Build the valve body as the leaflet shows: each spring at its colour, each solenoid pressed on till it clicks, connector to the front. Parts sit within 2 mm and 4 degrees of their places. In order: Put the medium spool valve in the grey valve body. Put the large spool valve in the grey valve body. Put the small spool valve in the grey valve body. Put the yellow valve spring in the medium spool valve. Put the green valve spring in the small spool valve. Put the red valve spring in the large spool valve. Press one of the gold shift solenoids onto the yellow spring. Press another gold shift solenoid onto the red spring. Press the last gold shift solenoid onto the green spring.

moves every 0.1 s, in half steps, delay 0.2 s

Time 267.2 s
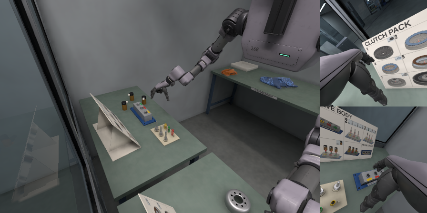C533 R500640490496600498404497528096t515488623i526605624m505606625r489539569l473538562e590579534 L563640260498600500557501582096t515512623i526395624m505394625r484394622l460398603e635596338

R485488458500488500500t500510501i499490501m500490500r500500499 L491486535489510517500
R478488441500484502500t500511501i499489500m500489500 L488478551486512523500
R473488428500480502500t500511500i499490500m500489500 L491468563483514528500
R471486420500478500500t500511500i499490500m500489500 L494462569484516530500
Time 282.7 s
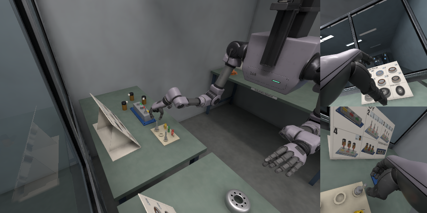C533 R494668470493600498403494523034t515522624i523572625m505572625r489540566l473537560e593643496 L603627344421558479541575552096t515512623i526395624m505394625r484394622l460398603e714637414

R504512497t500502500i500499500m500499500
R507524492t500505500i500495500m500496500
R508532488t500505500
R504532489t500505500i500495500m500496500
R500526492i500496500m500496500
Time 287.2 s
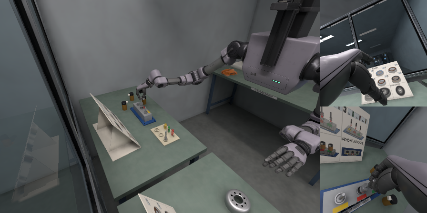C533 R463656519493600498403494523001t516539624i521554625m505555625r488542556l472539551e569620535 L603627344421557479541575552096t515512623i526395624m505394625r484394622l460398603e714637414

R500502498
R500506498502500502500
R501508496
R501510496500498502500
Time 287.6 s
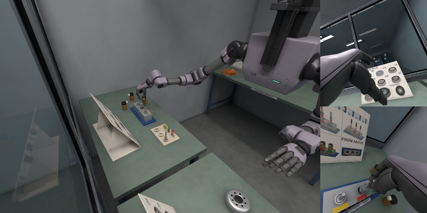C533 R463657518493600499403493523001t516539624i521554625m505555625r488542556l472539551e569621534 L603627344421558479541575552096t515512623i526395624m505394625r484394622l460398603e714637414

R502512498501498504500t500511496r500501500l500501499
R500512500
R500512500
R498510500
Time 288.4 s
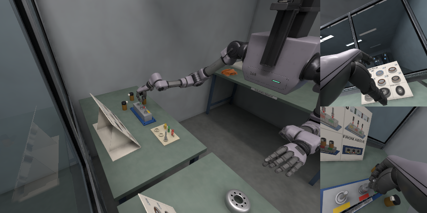C533 R463662518491600500403491523001t515539624i521554625m505555625r488543556l472540550e571623532 L603627344421558479541575552096t515512623i526395624m505394625r484394622l460398603e714637414

R500512500
R500510500
R498510500
R498510500
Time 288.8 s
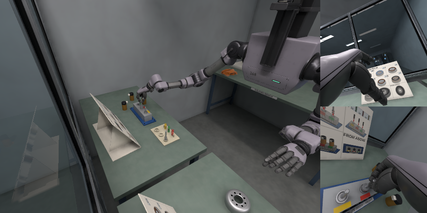C533 R463665518491600500403491523001t515539624i521554625m505555625r488543556l472540550e571624531 L603627344421558479541575552096t515512623i526395624m505394625r484394622l460398603e714637414

R500510500
R500510500
R500510500
R498510498
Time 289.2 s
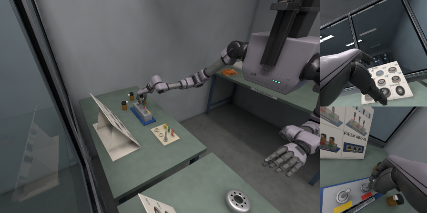C533 R463667518491600500403491522001t515539624i521554625m505555625r488543556l472540550e571624530 L603627344421558479541575552096t515512623i526395624m505394625r484394622l460398603e714637414

R498510498
R500508500
R500506500
hold
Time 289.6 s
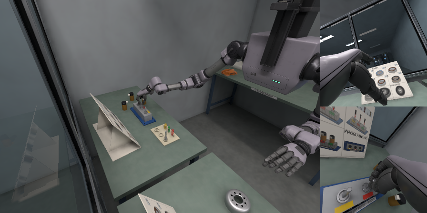C533 R463669518491600500403491522001t515539624i521554625m505555625r488543556l472540550e571625529 L603627344421558479541575552096t515512623i526395624m505394625r484394622l460398603e714637414

hold
hold
R500500500500498500500t500506498i500497499m500496498
R500500500500496500500t500499500i500499500m500499500
Ri500501500m500501500
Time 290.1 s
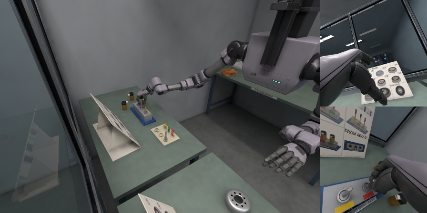C533 R463669518491600500403491522001t515539624i521554625m505555625r488543556l472540550e572625529 L603627344421558479541575552096t515512623i526395624m505394625r484394622l460398603e714637414

Ri500501500m500501500
Rt500500499i500502500m500502500
R500498500t500499500i500502500
R502480498t500495500i501506500m500505500
R506462491500498500500t500490500i501510500m500509499r500498505l500499504
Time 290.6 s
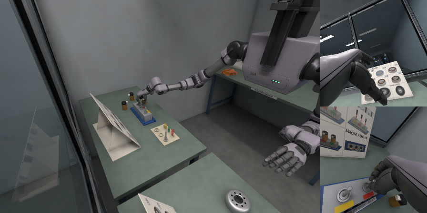C533 R463669518491600499403491521005t515537624i521556625m505557625r488543556l472540550e572625530 L603627344421558479541575552096t515512623i526395624m505394625r484394622l460398603e714637414

R520456467500486498500t500488500i501512500m500511499r500499505l500499505
R535462444500474498500t500489500i501511500m500510500r500499505l500499505
R543472430500466498500t500494500r500499505l500499504
R545482429500464498500r500499505l500499504
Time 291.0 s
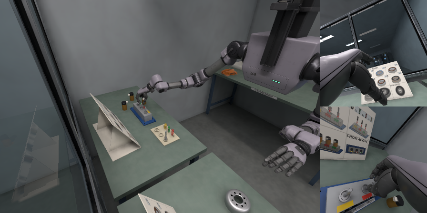C533 R465662513491600499401491514025t515527624i522566625m505567625r488542560l473539554e573624533 L603627345421557479541575552096t515512623i526395624m505394625r484394622l460398603e714637414

R546490425500462498500r500499504l500499503
R546496425500462498500l500499502
R548500425498462498500
R548500427498462498500
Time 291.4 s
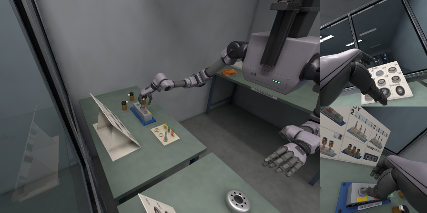C533 R475658498492600497401492489034t515522624i523571625m505571625r489541565l473538559e577626534 L603627345421558479541575552096t515512623i526395624m505394625r484394622l460398603e714637414

R544502428499462496500
R541504424499462496500
R540502426500464498500r500500501
R542502428500462498500
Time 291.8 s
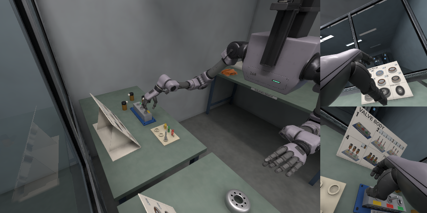C533 R484658482495600495408493462034t515522624i523571625m505571625r489540565l473538559e580631529 L603627345421558479541575552096t515512623i526395624m505394625r484394622l460398603e714637414

R542504428500462498500
R542504428498462498500
R542508428498464498500
R542512428500464498500
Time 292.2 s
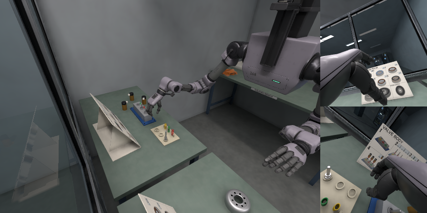C533 R493659467497600494421494439034t515522624i523571625m505571625r489540566l473538559e582635520 L603627344421558479541575552096t515512623i526395624m505394625r484394622l460398603e714637414

R543516430500464498500
R541518434500466500500
R535520444500472500500
R526520456500478498500
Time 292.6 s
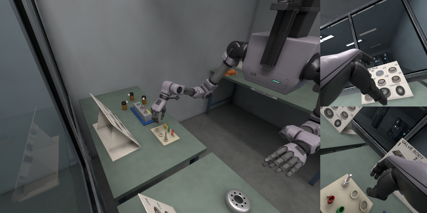C533 R502662451499600493440494420034t515522624i523571625m505571625r489540566l473538559e585639507 L603627344421557479541575552096t515512623i526395624m505394625r484394622l460398603e714637414

R515520474500486498500
R508520488
R504514497
R500506500500500500500
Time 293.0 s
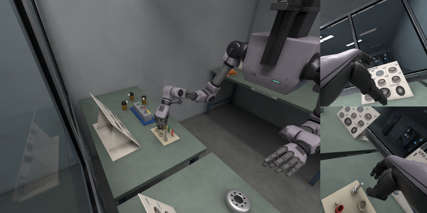C533 R506666443500600493452494412034t515522624i523571625m505571625r489540566l473538559e587640501 L603627344421557479541575552096t515512623i526395624m505394625r484394622l460398603e714637414

hold
hold
R507510503i500499500m500499500
R515524503t500504500i500496500m500495500
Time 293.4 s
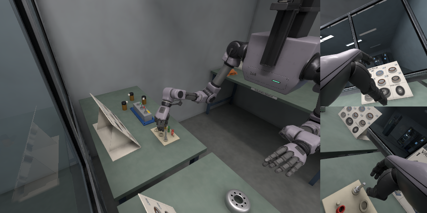C533 R507668443500600493452494412034t515522624i523571625m505571625r489540566l473538559e587640501 L603627344421557479541575552096t515512623i526395624m505394625r484394622l460398603e714637414

R520534500
R518534496i500496500m500495500
R511526496t500503501i500496500m500497500
R507518496i500496500
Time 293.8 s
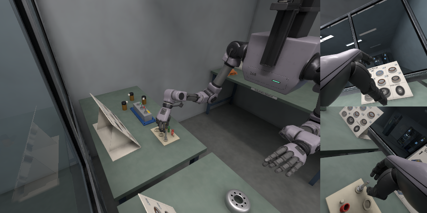C533 R510673443501600493452494412027t515526624i522568625m505567625r489540566l473538559e591642501 L603627344421558479541575552096t515512623i526395624m505394625r484394622l460398603e714637414

Rt500503500
Rm500498500r500500499
Rt501507498i500497499m500496499r500500498l500500498
R500500500t500501500i500500501m500499500r500499500l500500501
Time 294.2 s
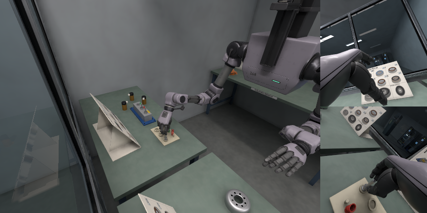C533 R511676442500600493452494412021t515528624i522564625m505564625r489540566l473538559e593642500 L603627344421558479541575552096t515512623i526395624m505394625r484394622l460398603e714637414

Rt500504499i500498499m500499499r500500499l500500499
Rt499499501i500499501m500498501r500500501l500500501
Rt500502501i500495500m500496501
Rt500502501
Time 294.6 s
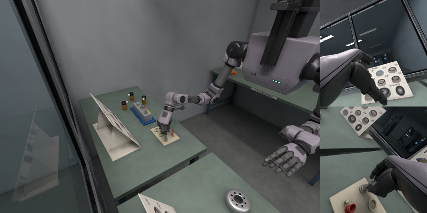C533 R511676443500600493452494412014t515532623i522562625m505562625r489540565l473538559e593642500 L603627344421558479541575552096t515512623i526395624m505394625r484394622l460398603e714637414

Rt500504500i499494500m500495500
Rt500505500i499494500m500494500
Rt500505500i499494500m500494500
Rt500504500i499494499m500494499
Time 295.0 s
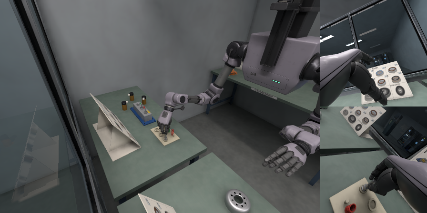C533 R511676442500600493452494412006t515535624i521556626m505556626r489540566l473538559e593642500 L603627344421558479541575552096t515512623i526395624m505394625r484394622l460398603e714637414

Rt500504498i500498498m500498498
Rt501510496i500496498m500496497r500500498l500500498
Rt502515494i500495497m500494496r500500497
Rl500500497
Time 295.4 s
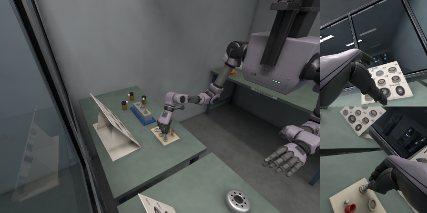C533 R511676443500600493452494412003t515536624i521553625m505554625r489540566l473538559e593642500 L603627344421558479541575552096t515512623i526395624m505394625r484394622l460398603e714637414

Rt501511496i500494498r500500497
Rt500508498i500496499m500495498r500500497l500500498
Rl500500498
Rr500500497l500500498
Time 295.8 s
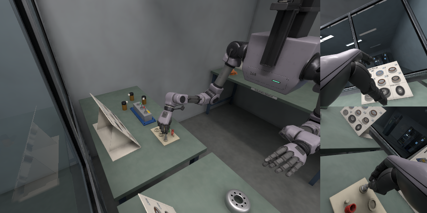C533 R511676442500600493452494412001t515538624i521553625m505554625r489540562l473538556e593642500 L603627344421558479541575552096t515512623i526395624m505394625r484394622l460398603e714637414

Rl500501498
R500496500
R500478502m500494497r500501497l500501498
R499458506
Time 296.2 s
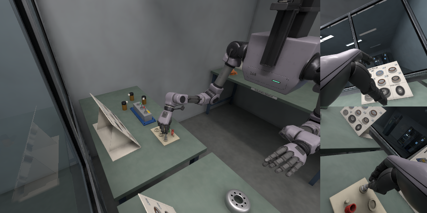C533 R511676442500600493452494412001t515538624i521553625m505555626r489540559l473538554e593642500 L603627344421558479541575552096t515512623i526395624m505394625r484394622l460398603e714637414

R501442533500504500500
R503434563500510500500t501509497r500501499l500501499
R500436588500516500500t501511496i500495498r500502499l500501499
R491442596500518500500t501512495m500493496
